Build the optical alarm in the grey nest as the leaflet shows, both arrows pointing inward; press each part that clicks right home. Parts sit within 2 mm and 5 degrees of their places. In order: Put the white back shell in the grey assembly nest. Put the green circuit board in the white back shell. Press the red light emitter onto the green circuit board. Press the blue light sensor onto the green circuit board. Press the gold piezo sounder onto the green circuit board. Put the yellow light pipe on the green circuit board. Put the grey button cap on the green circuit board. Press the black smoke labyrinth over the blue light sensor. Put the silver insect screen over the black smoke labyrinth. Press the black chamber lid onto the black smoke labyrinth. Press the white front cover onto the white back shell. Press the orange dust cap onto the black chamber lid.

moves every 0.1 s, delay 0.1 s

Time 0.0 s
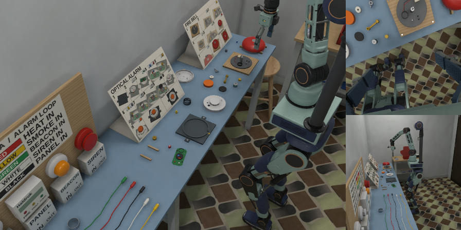C545 R626748629500600500562500578138e643634555

hold
R494502499
R485506498
R473511496500498500500
R461515494500496500500
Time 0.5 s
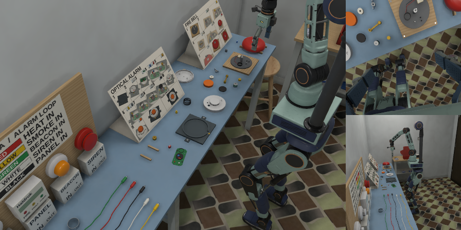C545 R621749628500600500562500578138e642634556

R451518492500492500500
R446520490500488500500
R444521489500486500500
R440521490500484501500
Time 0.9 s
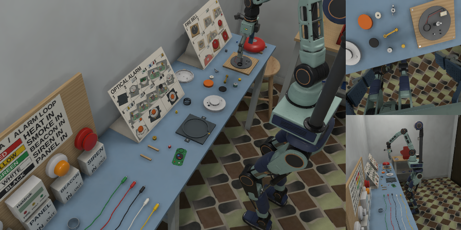C545 R599758625501600500550500586138e635637561

R441522491500484501500
R441522493500484501500
R441523495501484501500
R441523498501484501500
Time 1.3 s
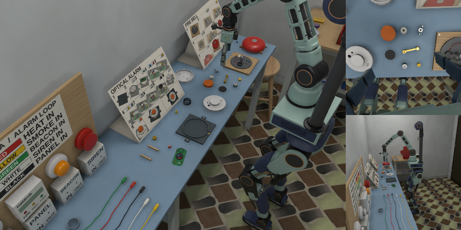C545 R573767621501600500528500596138e621644568

R442522503500484501500
R441520509500484501500
R442522514500484501500
R443526520501484501500
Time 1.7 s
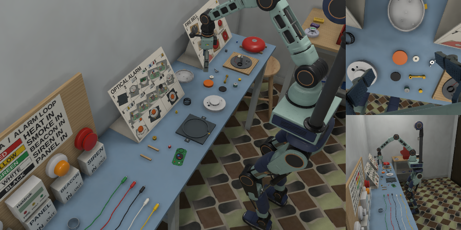C545 R547777623501600500503500600138e606658576

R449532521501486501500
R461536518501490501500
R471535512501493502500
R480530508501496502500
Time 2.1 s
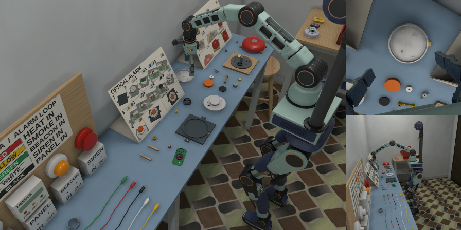C545 R526793631501600500484501599138e589686585

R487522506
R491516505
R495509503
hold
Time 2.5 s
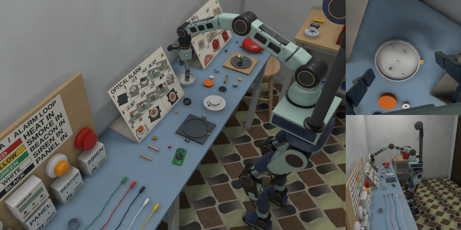C545 R522800633500600500482500598138e587694586

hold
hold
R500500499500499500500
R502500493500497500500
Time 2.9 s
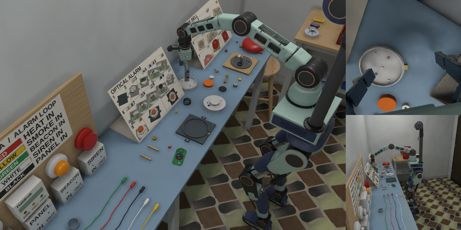C545 R522801633500600500482500598138e586694586

R504500485500494500500
R506500479500491500500
R506500477500489500500
R505500481500491500500
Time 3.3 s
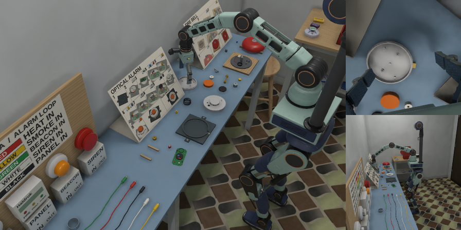C545 R523801626500600501472499596138e587689585

R504499486500494500500
hold
R501500498
hold
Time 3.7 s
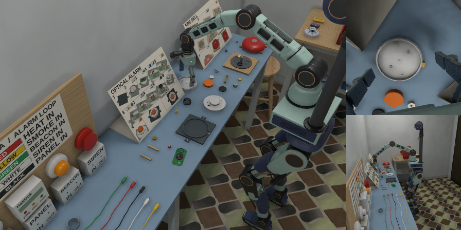C545 R525800621499600501465499594138e588683583

hold
R501501497499494499491
R502503493499488499500
R502506494500488500500
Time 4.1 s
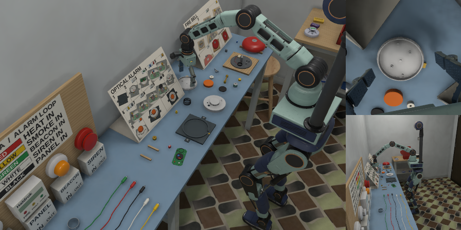C545 R525801620500600500459500591135e588684583

R501508496500491500500
R501509498
R500507500500499500500
R500504500
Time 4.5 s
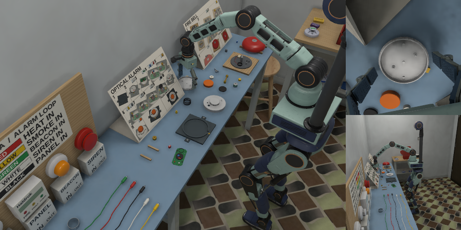C545 R526804619500600500449500586129e588685583

R500501500
hold
hold
R500500500500500500474
hold
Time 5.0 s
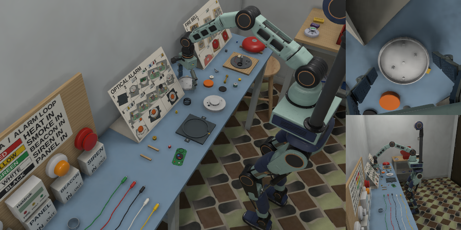C545 R526805619500600500449500586129e588685584

hold
hold
hold
hold
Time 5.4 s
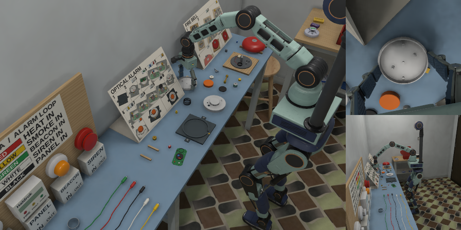C545 R526804619500600500449500586112e588685583

R500499500
R500492499
R500486500
R500484500
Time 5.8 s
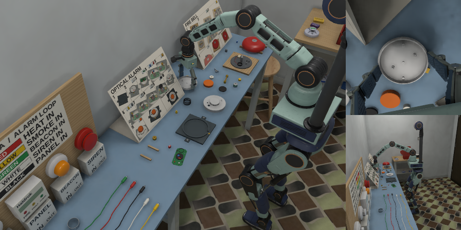C545 R526802619500600500449500586111e589684583

R501490500
hold
R500499500
hold
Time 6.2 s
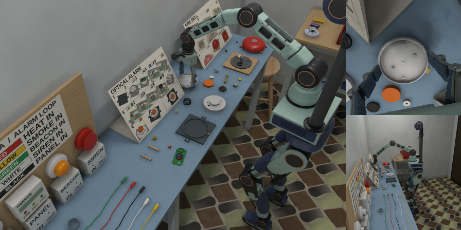C545 R526799619500600500449500586111e590681583

hold
R505494494
R511488487500503500500
R520483478500510500500
R527483472500517500500
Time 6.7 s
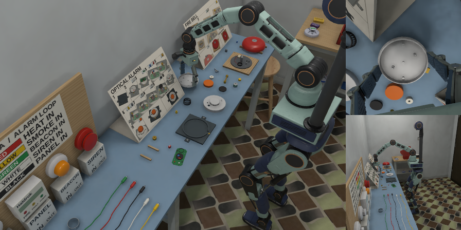C545 R528796616500600500451500587111e591677581

R530489465500526500500
R529496461499533499500
R522500458499535499500
R515500455499536499500
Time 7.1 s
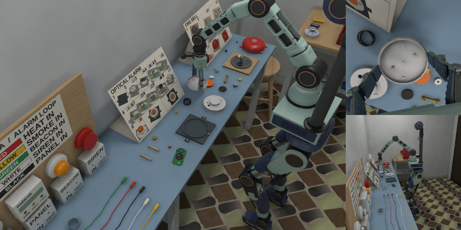C545 R540792601499600500486499599111e597662571

R507500453500536499500
R500500452500536499500
R495500452500536499500
R493500452499536500500
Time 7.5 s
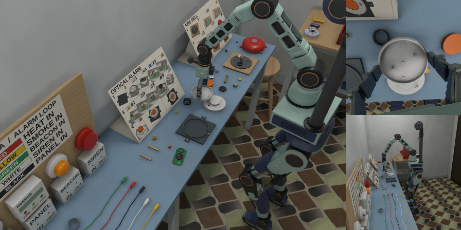C545 R544792581500600501540499592111e595655556

R491500454499535500500
R491500455500535499500
R491500454500536499500
R490501453500535500500
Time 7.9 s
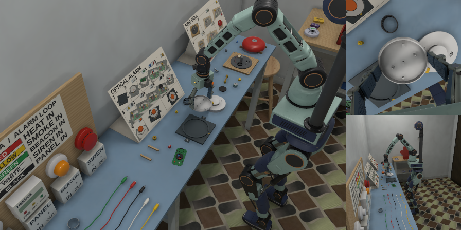C545 R540792560501600500582499557111e592654540

R490505456500530501500
R490508458500525501500
R492509465500516500500
R494509472499508500500
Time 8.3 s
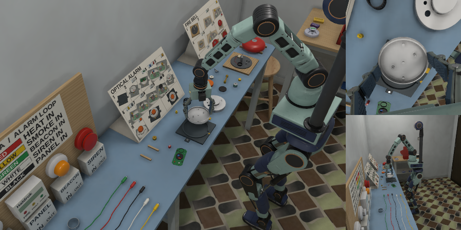C545 R536794541500600500599500514111e590656525

R496508482
R497506488
R498503493500500500500
R499501496
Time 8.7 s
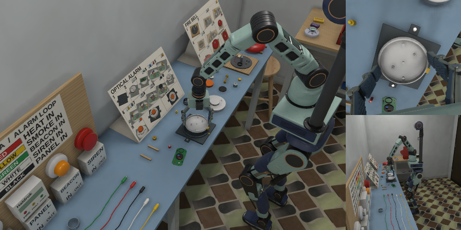C545 R534797531500600499600500507111e588659519

R500501497
R500501498
hold
hold
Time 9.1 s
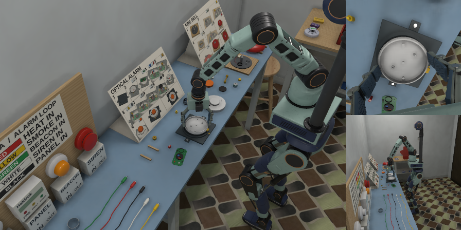C545 R533798530501600500600499506111e587660518

hold
R500501500500501500500
R499503501
R498504501
R499504501
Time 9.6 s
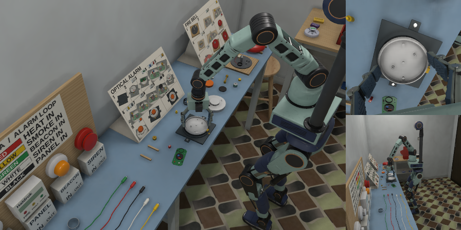C545 R533798530501600500600499506111e587660518

R500504500
R500504500
R500504500
R499504500
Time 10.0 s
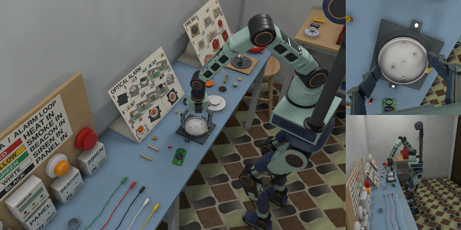C545 R533800530501600500600499506111e586661518

R499504500
R500504500
R501503500
hold
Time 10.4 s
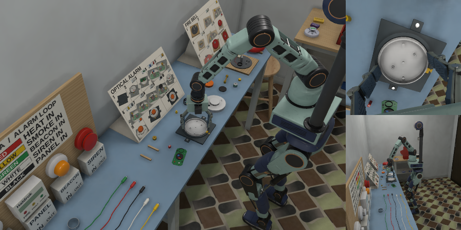C545 R533802530500600500600500506111e585662519

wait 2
R500501500
R500500499500500500514
R500500499500500500508
R500500500
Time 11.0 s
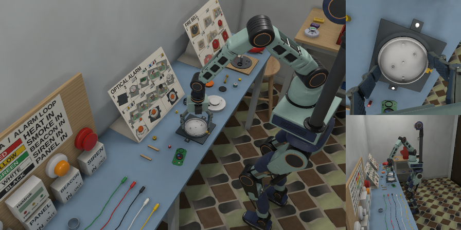C545 R533802530500600500600500506117e585662519

hold
hold
hold
R500492499
R498484496500500500460
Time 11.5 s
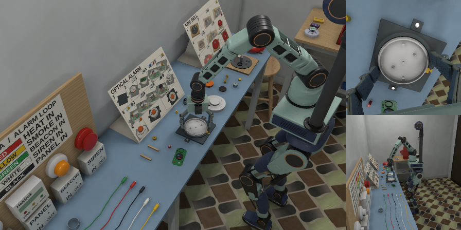C545 R533802530500600500600500506120e585662519

R493480486500502500460
R487479475500505500460
R481482463501510500463
R478487455501513500500
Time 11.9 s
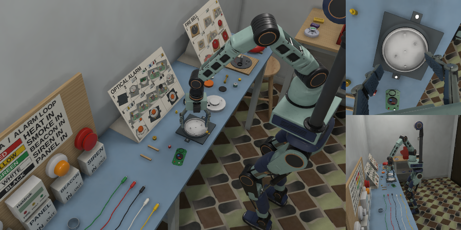C545 R530794524500600499600500502096e589659515

R475494450500514500500
R476500451500514500500
R479505456500513500500e494523471
R481507462500511500500
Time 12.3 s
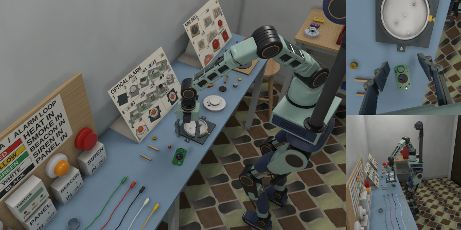C545 R520791504501600500598499481072e588665502

R484509469499507501500
R487509477499503501500
R492508484
R495506489500501501500
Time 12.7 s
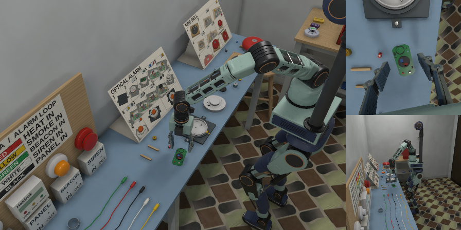C545 R512794490501600500595499470072e585675494

R498504494
hold
hold
hold
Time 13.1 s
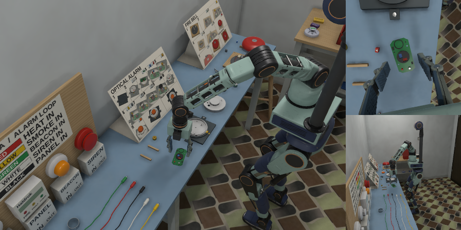C545 R511796486500600500595500469072e584677492

R499505501500500500474
R499512502
R500516502
R501514500
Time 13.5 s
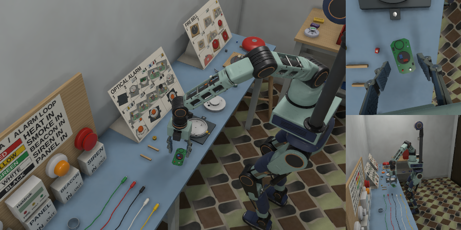C545 R511799487500600500595500469058e583679492

R501511500
R500508500
hold
hold
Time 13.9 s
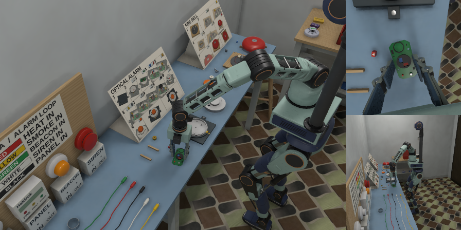C545 R511803487500600500595500469046e582681492

R500501500500500500480
hold
hold
hold
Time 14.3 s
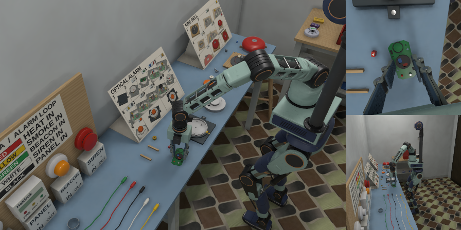C545 R511803487500600500595500469036e582681492

hold
hold
R500500500
R500494500
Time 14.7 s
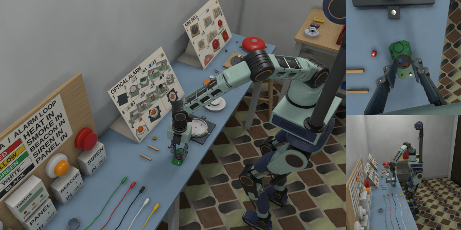C545 R511803487500600500595500469034e582681492

R500488500
R500485500
R500487500
R500492500
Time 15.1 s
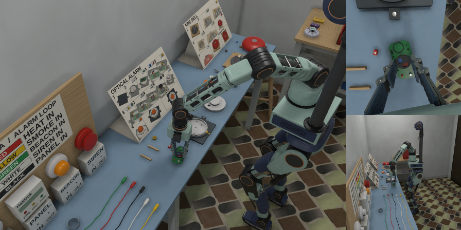C545 R511799487500600500595500469034e583679492

R500498500
hold
hold
R503495507
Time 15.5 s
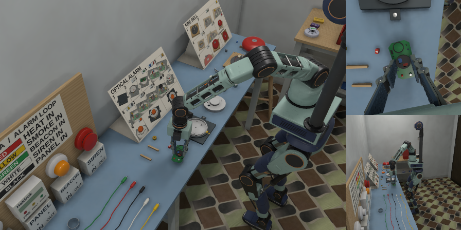C545 R511797487500600500595500469034e583678492

R508490515500501500500
R514486527499503500500
R519487538500506500500
R524491547500509499500
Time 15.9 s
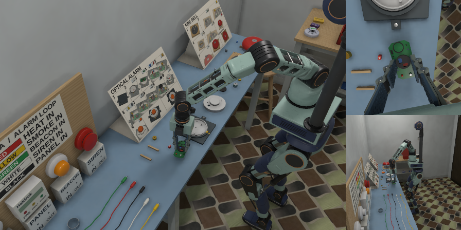C545 R514794494500600500594500467034e586672495

R527496552500510499500
R524500550500510499500
R521502545500509500500
R517504535500506500500
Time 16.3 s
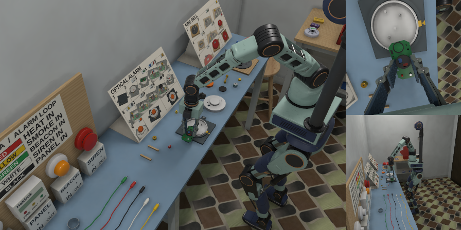C545 R525792515500600499589500454034e589662505

R515506528501503499500
R510506519501502499500
R505505512
R503503507
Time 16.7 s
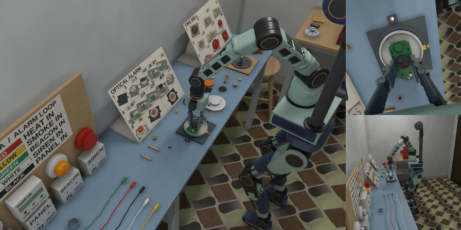C545 R531794528500600499586499448034e589660511

R502502504
R501502503
R501502503
hold
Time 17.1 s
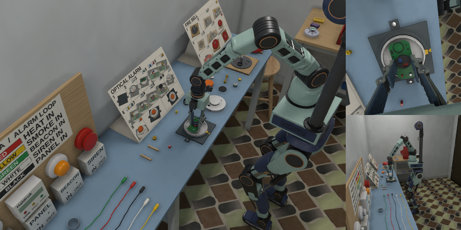C545 R532795530500600500585500448034e589660512

hold
hold
R500501500
R501502500
R501503499
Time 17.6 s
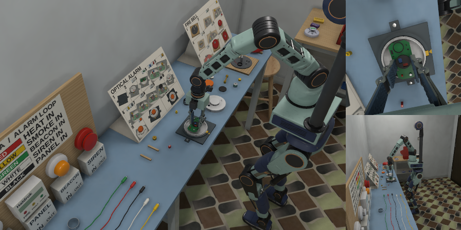C545 R533796530500600500585499448034e588660512

R500504499
R500504500
R500504500
R500504500
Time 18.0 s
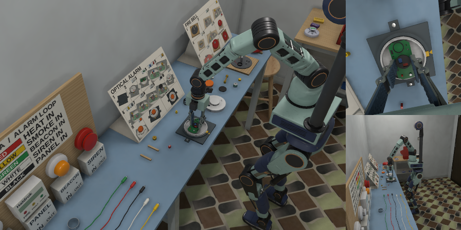C545 R533797530500600500585499448034e588661512

R500504500500500501500
R500504500
R500503501
R500503501
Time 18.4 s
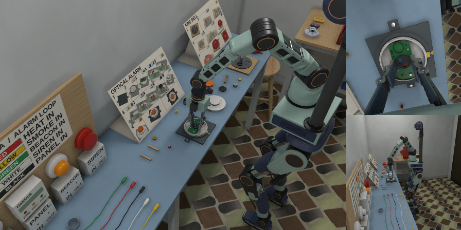C545 R533799530500600499585500448034e587662512

hold
R500501500
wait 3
R500500500500500500515
R500500499500500500508
hold
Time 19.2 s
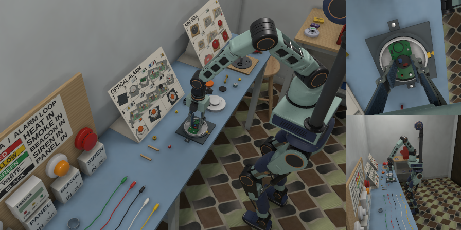C545 R533799530500600499585500448034e587662512

R500500500
hold
hold
R499491500
R497482497500499500511
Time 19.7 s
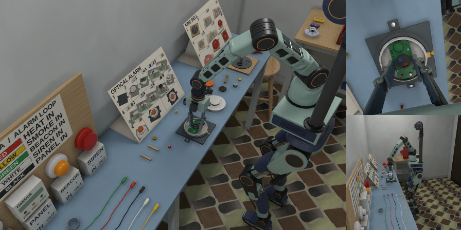C545 R533799530500600499585500448042e587662512

R489481489500492500500
R479486480500483500500
R473491476500474499500
R471495475500467499500
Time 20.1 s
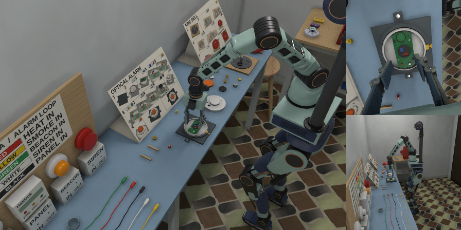C545 R528792526499600499591500459053e589660511

R470498474500464500500
R470500473500464501500
R470502473500464501500
R471504474500466500500
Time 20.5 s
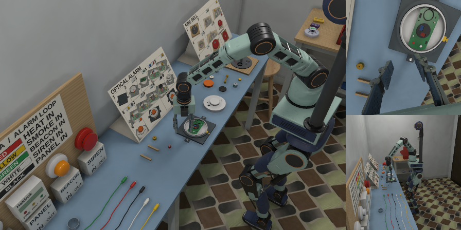C545 R515791514501600500599499511053e584666510

R473507477500474500500
R477509479500483501500
R483509485499492501500
R489507490499498501500
